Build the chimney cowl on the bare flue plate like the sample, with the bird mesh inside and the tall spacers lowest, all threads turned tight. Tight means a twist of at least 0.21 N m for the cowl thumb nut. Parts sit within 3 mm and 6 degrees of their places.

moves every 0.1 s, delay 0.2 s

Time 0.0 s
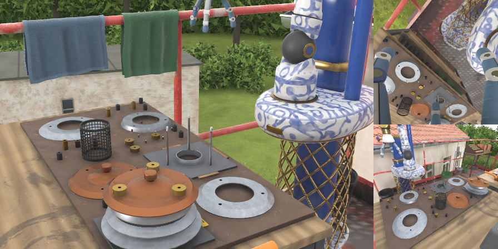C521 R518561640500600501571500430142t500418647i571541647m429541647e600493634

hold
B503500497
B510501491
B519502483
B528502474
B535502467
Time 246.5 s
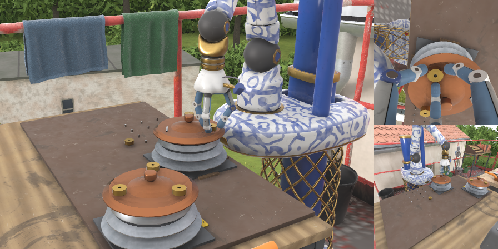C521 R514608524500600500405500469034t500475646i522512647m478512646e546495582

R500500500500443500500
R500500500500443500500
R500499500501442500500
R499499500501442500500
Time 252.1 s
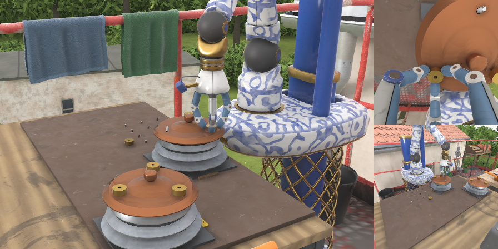C521 R514608524501600500491501600028t500478646i517510647m479510646e547495581

R500500501500442500500i503501501m500501500
R500500500500442500500t500499500i503501501
R500500500500442500500m500502500
R500500500500442500500
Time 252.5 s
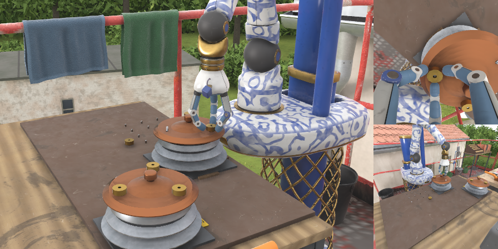C521 R514608525500600500424500566031t500476646i519511646m478510646e546495581

R500499500500443500500
R500499500500442500500
R499500500500442500500
R500500500500442500500
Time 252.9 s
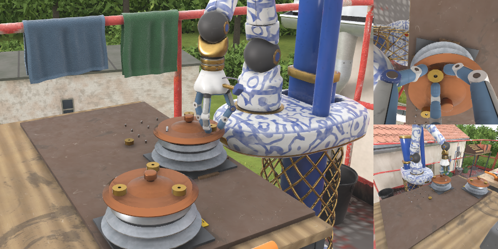C521 R514608525500600500404500471033t500475646i521512647m478512647e546495582

R500500500500443500500
R500500500500443500500
R500500500501442500500
R500500500501442500500
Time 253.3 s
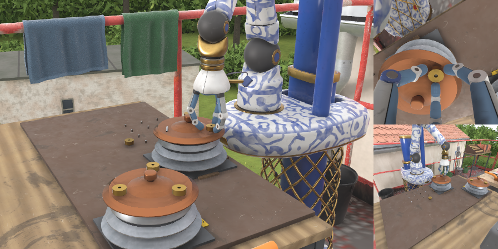C521 R514608525501600499462500408033t500475646i521512647m478512647e545495582

R500500500500442500500
R500500501500442500500
R500500501500443500500
R500500500500443500500
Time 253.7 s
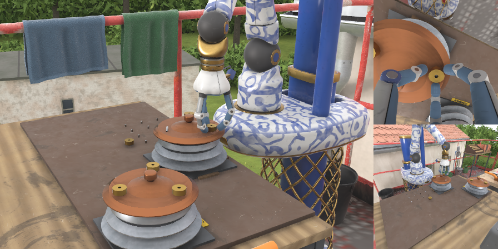C521 R514608524501600500548500413033t500475646i521512647m478512647e544495582

R500501500500442500500
R500501500500442500500
R500501500500442500500t500502500i497499500m502499500
R500500500500442500500t500504500i496498500m504498500
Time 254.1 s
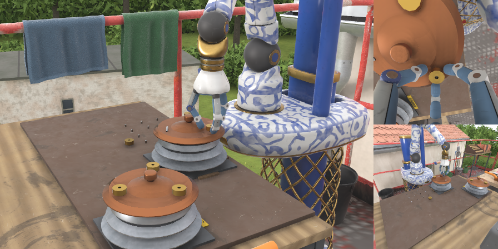C521 R514608525501600500598499482033t500475646i521512647m478512647e543495583

R500500500500447500500t500504500i496498500m504498500
R500500500500467500500t500504500i496497500m504498500
Rt500504500i496497500m501500500
Rt500504501i499500500m500501500
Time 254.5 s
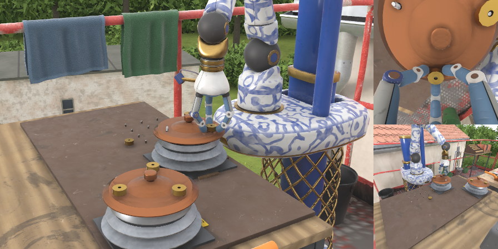C521 R514608524501600500583500556028t500478646i519511647m480511647e542495583

R499500501500504500500t500502499i496498498m505498498
R499500500500525500500t500506497i490494495m512494495
R500500500500547500500t500511494i485490491m518490491
R500499500500556500500i485491492
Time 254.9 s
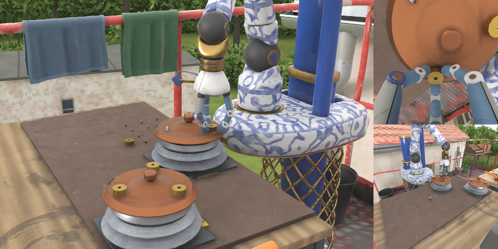C521 R514608524501600500571500570025t500481647i517510647m480511647e542495583

R500499500500558500500t500511495i483491491m516489491
R499499500500558501500i483492491
R499499500500558501500t500511494m515488491
R499499500500558500500
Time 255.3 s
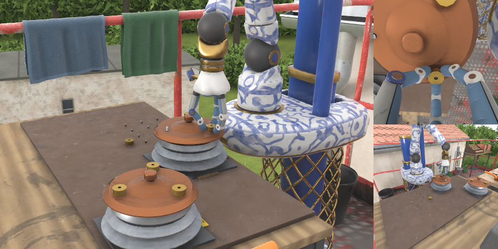C521 R514609524501600500600499497022t500482646i516508646m483511646e543495582

R499499500499558500500
R499499500499558500500
R499499500500558500500
R498499500500559500500
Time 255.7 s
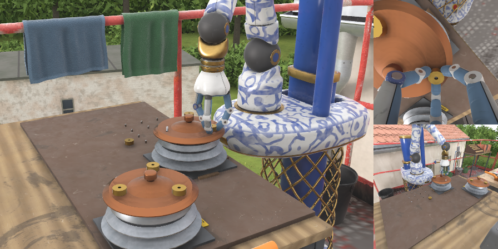C521 R514609525500600500560500420021t500482646i516509646m483510646e544495582

R498499500500558500500
R499499500500558500500i482493491m514489492
R499499500500558500500
R499499500500558500500
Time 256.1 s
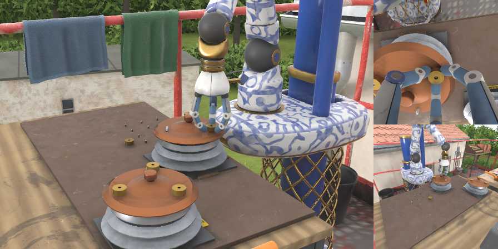C521 R514609525501600500475500403021t500482646i517508646m483510646e545495582

R498499500500558500500
R499499501500558500500
R499499501500558500500i481495491
R499499501500558500500
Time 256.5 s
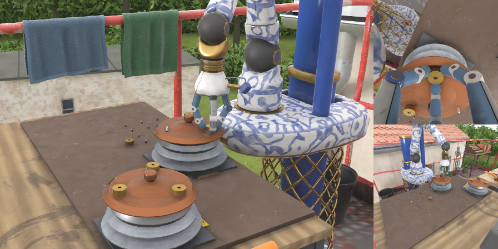C521 R514609524501600500409501459021t500481646i516508646m483509646e545495581

R499499501500558500500
R499499501500558500500
R500499501500558500500
R500499501500558500500
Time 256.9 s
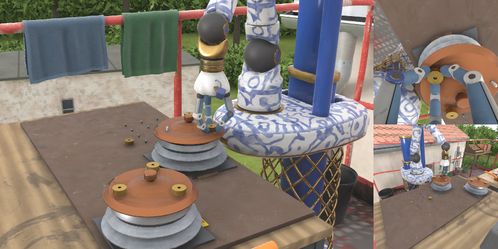C521 R514609524501600500411501545021t500481646i515508646m482508646e546495581

R500499500500558500500t500513494i484494491m515491492e505500497
R500499500500558500500
R500499500500554500500
R500499500500534500500
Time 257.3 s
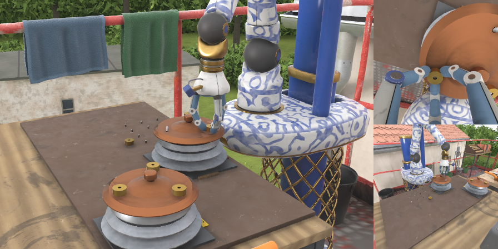C521 R514609525500600500479500598021t500481646i515509646m482508646e547495580

hold
Rt500510496i487494494m514492493
R500499500500500500500t500508497i489495495m512494495
Rt500506497i492496496m509495496
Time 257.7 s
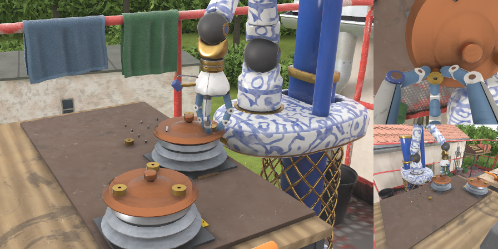C521 R514609525500600500531500595021t500481646i515509646m482509646e548495580

R500499500500499500500t500502499i497499499m503498499
R500499500500497500500t500500499i500500499m500499500
R500499500500495500500t500499500i501501500m499500500
R500499500500490500500t500498500m499501500
R500498500500475500500t500498500i501501500m498501500
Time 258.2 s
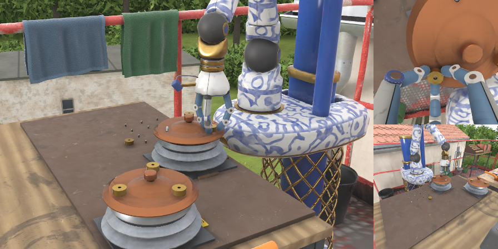C521 R514609525500600500529500596024t500480646i516510647m481509647e548495580

R500498500500459500500t500497500i502501500m497502500
R500499500500449500500i503501499m498501499
R500500501500444500500i503501499
R499500501500443500500t500499500i503501500m500501500
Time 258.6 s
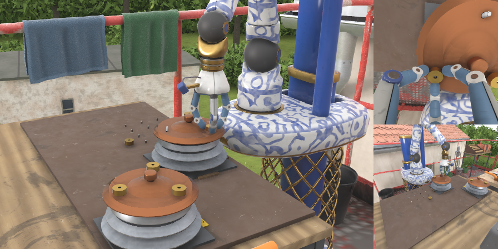C521 R514608524500600500482500598030t500477646i518511647m478511647e548495580

R499500500500442500500
R500500500500442500500t500499500m501501500
R500500500500442500500
R500500500500442500500
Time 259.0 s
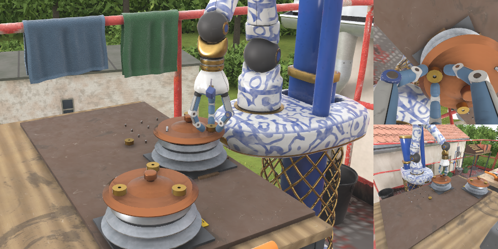C521 R514608525500600500412500548033t500476646i521512646m478512647e547495580

R500500500500443500500
R500500501500443500500
R500499501500442500500
R500499500500442500500
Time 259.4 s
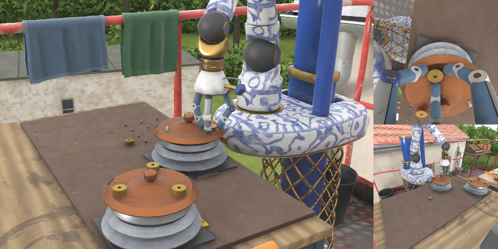C521 R514608525500600500407500462033t500475646i521512646m478512646e546495581

R500500499500442500500
R499500500500442500500
R499500500500442500500
R500500500501442500500
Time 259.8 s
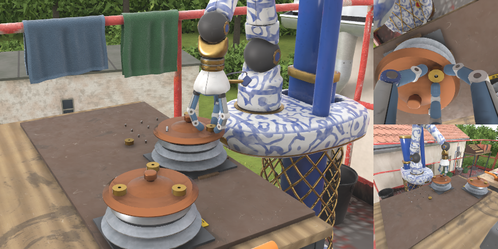C521 R514608525500600500461500408033t500475646i521512646m478512646e546495581

R500500500501443500500
R500500500500443500500
R500500501500442500500
R500500501500442500500
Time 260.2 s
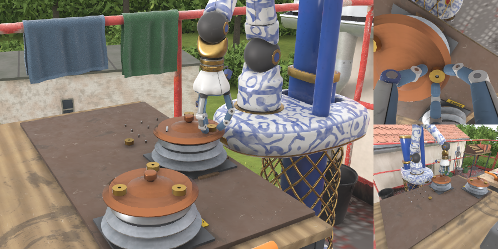C521 R514608524500600500557500418033t500475646i521512646m478512646e545495582

R500501500500442500500
R500501500500442500500t500499501
R500501500500442500500t500501501i498499500m502499500
R500501500500443500500t500504500i497498500m504498500
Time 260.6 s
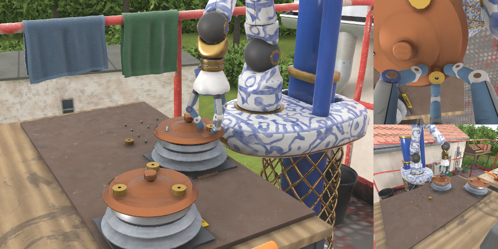C521 R514608525500600500600500493033t500476646i521512646m478512646e544495582

R500500500500447500500t500505500i496498500m504498500
R500500500500467500500t500505500i496498500m500501500
R500500500500489500500t500505500i496498500m499501500
Rt500505500i496498500
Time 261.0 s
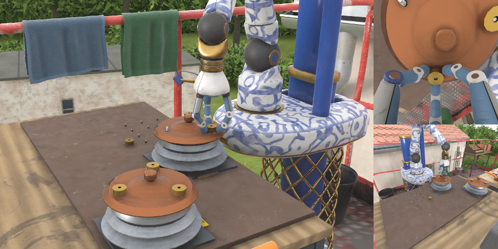C521 R514609525501600500574500567026t500480646i518511646m480511647e543495582

R500500500500504500500t500501500i500499500m501499500
R500500501500524500500t500509495i489493494m512493494
R500500501500545500500t500517490i479487486m523487487
R500500500500554500500t500523486i472485480m528483481
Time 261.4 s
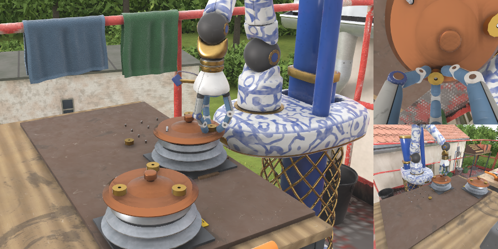C521 R514609525501600500576500564024t500482647i517509647m480512647e543495582

R500499500500555500500t500521488i473486481
R500499499500556500500
R500499499500556500500i473487482
R500498499500556500500m525482483
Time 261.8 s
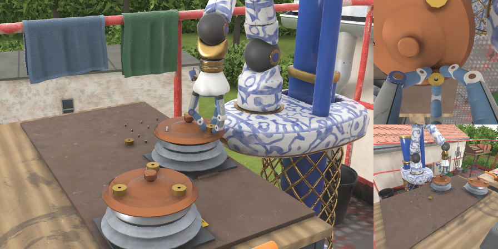C521 R514609525501600500599499489020t500484645i515507645m483512646e543495582

R499498499500556501500
R499499498500555501500
R498499498499556500500i472488482
R498498499499556500500
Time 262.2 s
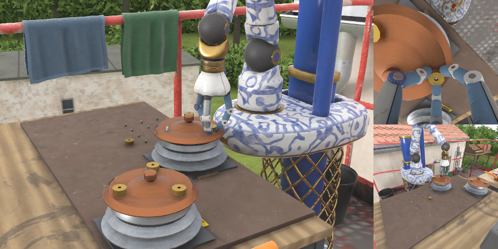C521 R514609525500600500556500417020t500484645i516507645m483512645e544495582

R498498499500556500500i471489481m524482483
R497499499500556500500
R497499499500556500500
R497498500500556500500
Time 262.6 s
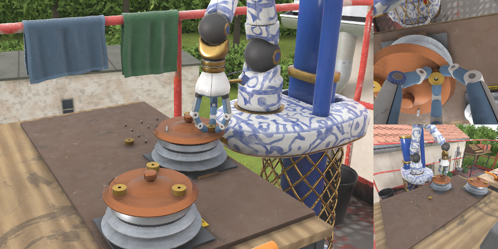C521 R515609525501600500485500401020t500484645i516507645m484511645e545495581

R497499500500554501500i470490481m523481483
R497499501500543501500
R497498501500533500500
R497499501500528500500
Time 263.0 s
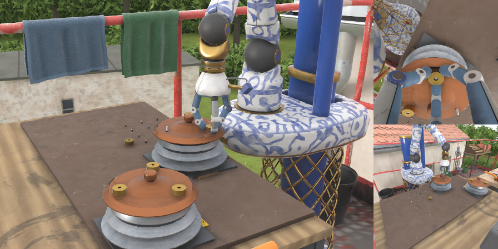C521 R515609524501600500416501446020t500484646i516506645m483511645e546495580

R497499502500525500500t501521488i470492481
R497498502500516500500
hold
hold
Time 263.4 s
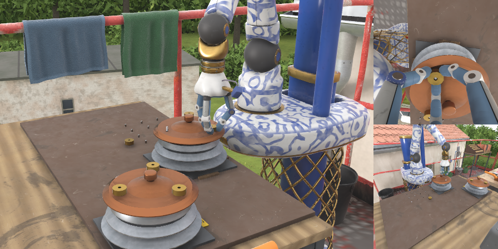C521 R514609524501600500400501491020t500483646i516506645m483510645e546495580

R498499502500507501500
R498499502500514501500
R498498502500516500500t501522488i469493481m523481484
R498498502500517500500
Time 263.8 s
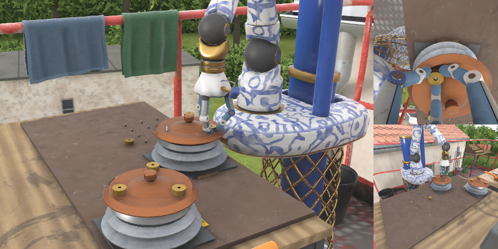C521 R514609524500600500400500500020t500483646i516506645m483511645e546495580

R498499503500517500500
R498499503500515500500
R498498503500510500500
Rt501522488i469494481m522480483
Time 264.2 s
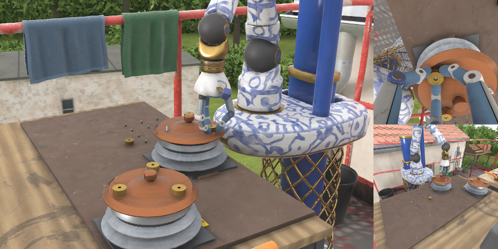C521 R514609524500600499403501522020t500483646i516506645m483511646e546495580

hold
hold
R498499503501510500500
R498499503501520500500
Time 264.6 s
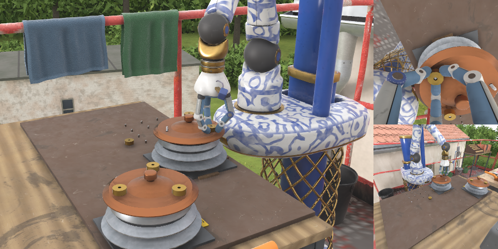C521 R514609524500600499405501530020t500483646i516507645m483510646e546495580

R499498503500523500500
R499498503500521500500
R499499503500513500500
Rt501522487i468495481m522479483
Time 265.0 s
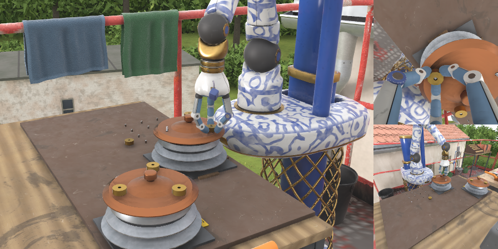C521 R514609524500600499416501555020t500483646i516506645m483510646e546495580

Rt501522487
R499499502501501500500t501522487
Rt501522487
Rt501522488i468496481
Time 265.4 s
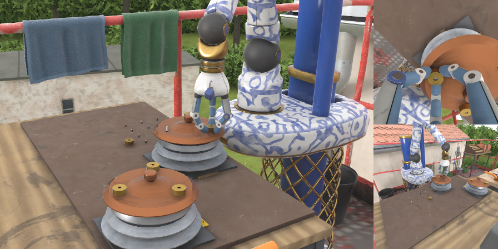C521 R514609524500600499421501561020t500483646i516507645m483510646e547495580

R499498503500500500500t501517491i475493486m517483488
R499498503500498500500t500506498i491499497m506494497
R499499503500497500500t500499500i501500500m500501500
Ri501501500m499501500
R500498502t500499499i501502499m498501500
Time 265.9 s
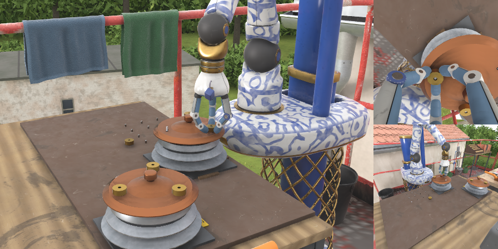C521 R514609524500600500420501560021t500482646i516506646m482510646e546495580

R500497501t500499499i500502499m498501500
R499495501t500500499
R498488502500498500500t500493499i506506500m493504500
R496482504500495500500t500490500i508507501
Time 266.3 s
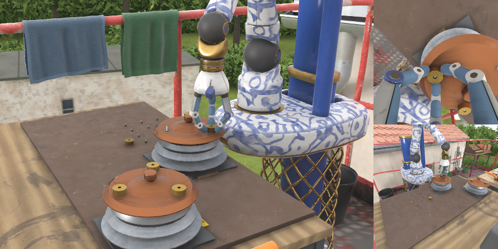C521 R514609525500600500419501559027t500479646i519508646m481511646e547495581

R485480511500484500500i507506501m495502500
R472482518500472500500t500497501i503503501
R463488524501462500500
R458495527501456500500
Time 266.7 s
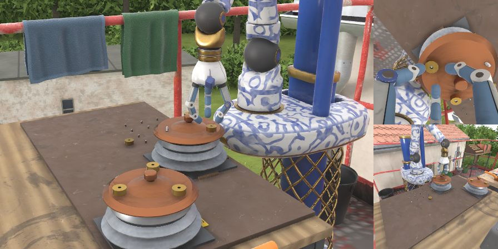C521 R512603526500600499415501553041t500471646i524513646m475514646e548494585

R456504528500454500500
R456512529500454501500m500501501
R457516528500455501500
R458519527500456501500
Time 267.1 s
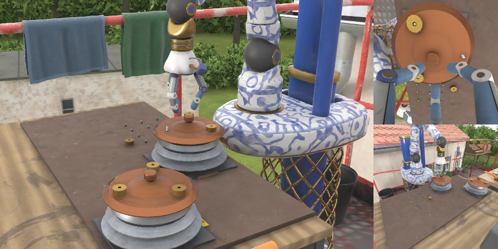C521 R495599537501600500400501496044t500470647i526515647m474514646e545494586

R460524525500458501500
R462529524501460501500
R463532523500462501500
R466533522500464501500
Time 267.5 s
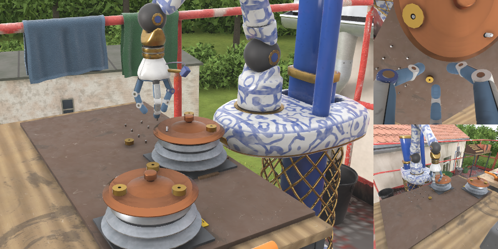C521 R474608551501600499430500429044t500470647i526515647m474515647e533497582

R471530518500469501500
R478526513500476501500
R488521507500487501500
R496514503500495501500
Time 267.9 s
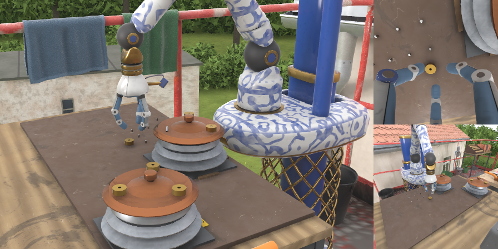C521 R459622561501600500477500403044t500470647i526515647m474515647e516505581

R500507500
hold
R500500500
hold
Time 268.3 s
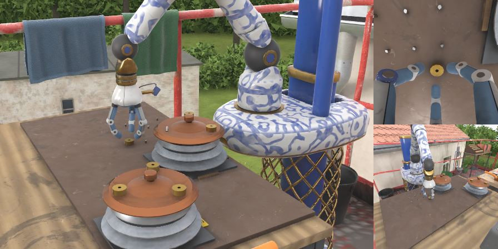C521 R456629563501600500489500401044t500470647i526515647m474515647e511508582

R500500500t500501500m501499500
R500506499t500504499i495497498m506496498
R500512498t500502500i498499500m503498500
R499513498t500505500i496498500m504497500
R500510499i497498501m503498501
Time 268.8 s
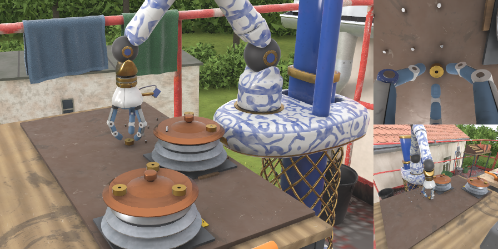C521 R456631563501600500489500401039t500472646i524514646m477513646e510508581

R500505500t500505500i496498500m504497500
Rt500505500i496497500m505497500
Rt500505500i496497500m505497500
Rt500505500i496498500m505498500
